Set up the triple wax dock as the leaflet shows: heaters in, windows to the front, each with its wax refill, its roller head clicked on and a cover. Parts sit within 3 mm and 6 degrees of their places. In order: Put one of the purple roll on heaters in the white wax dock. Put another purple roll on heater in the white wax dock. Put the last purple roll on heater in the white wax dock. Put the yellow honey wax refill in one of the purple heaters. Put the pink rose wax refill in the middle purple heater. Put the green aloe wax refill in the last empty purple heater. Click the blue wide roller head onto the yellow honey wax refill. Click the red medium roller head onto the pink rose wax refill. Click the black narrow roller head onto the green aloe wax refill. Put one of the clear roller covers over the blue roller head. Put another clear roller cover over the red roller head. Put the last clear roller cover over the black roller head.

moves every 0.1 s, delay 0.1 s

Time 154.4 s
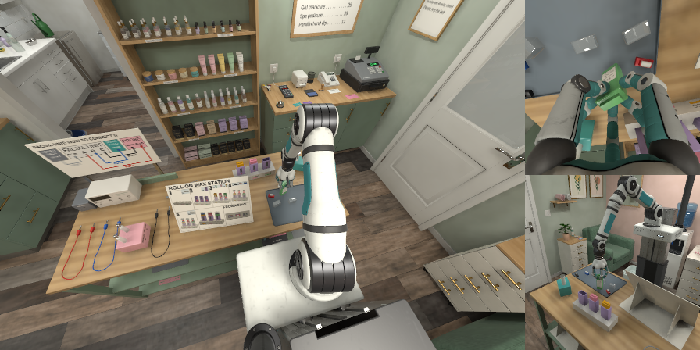C553 R536722405500600500440500580024t500480645i528491648m511516646r489516645l471491648e538573350 E486553

R500471500l519505492
R500461500i483504492m495490494r502494497l520505491
R499454501t500506497i482505492m494489494r503493497l521505491
R498452503500501500500t500507497i480505491m494488493r504492496l523506490
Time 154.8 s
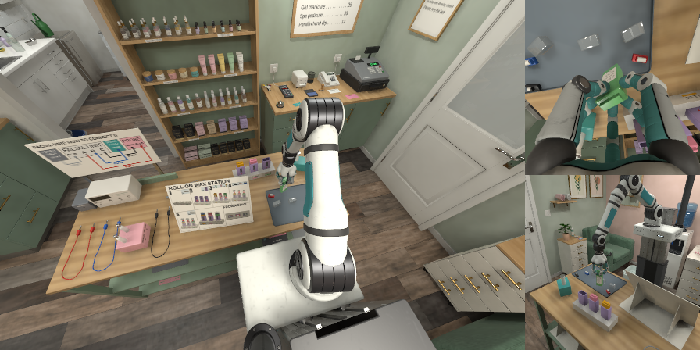C553 R536711405500600500440500580023t500480646i528492648m511516646r489516645l471491648e538565345 E486553

R495455508500502500500t500507496i479506490r504491495l524506488
R493460513500503500500
R489468521499504500500
R486477527499506500500i479505490m494488493r503492496
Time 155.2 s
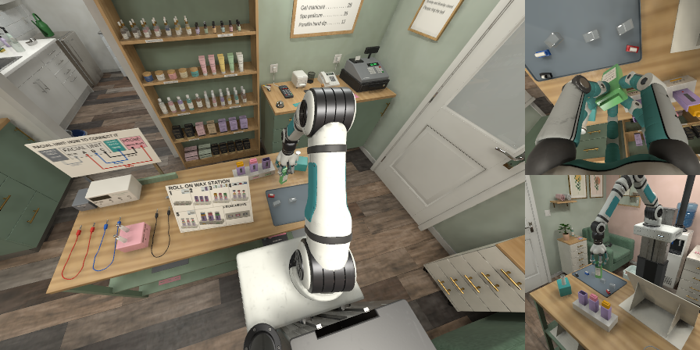C553 R534692409500600500442500581023t500480646i528492648m511516646r489516645l472491648e538556337 E486553

R482487533500507500500
R480493537500508500500
R479497539500509501500
R478499540500509501500
